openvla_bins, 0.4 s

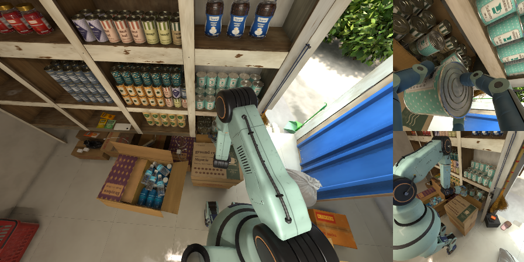R 175 21 873, 20 -53 83, 89 -25 -38, 55, tips 0 -46 146, 9 6 145, -44 25 147. Base. Camera 1079, 0 -52 -85

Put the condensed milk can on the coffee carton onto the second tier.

122 83 95 135 149 161 73 128 128 128 128 128 128 128 128 128 128 128 128
